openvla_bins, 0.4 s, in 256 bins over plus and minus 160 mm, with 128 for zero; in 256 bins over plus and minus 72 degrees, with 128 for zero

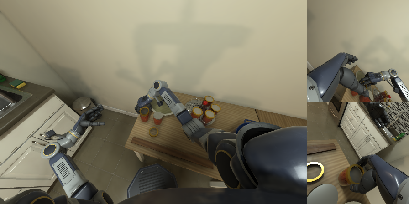R -65 64 744, 1 61 79, -97 20 -15, 63, tips 15 8 124, 24 87 125, 6 86 125, -10 43 56, -22 42 51. L -286 71 562, 92 -27 30, 40 73 -56, 96, tips 15 12 123, 21 -106 124, 4 -106 125, -12 -107 121, -27 -103 103. Base. Camera 742, 0 -61 -79

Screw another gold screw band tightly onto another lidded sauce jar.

126 129 129 128 94 85 129 128 128 128 128 128 128 128 128 128 128 128 128 128 128 128 128 128 128 128 128 128 255 128 128 128 128 128 128 128 128 128 128 128 128 128 128 128 128 128 128
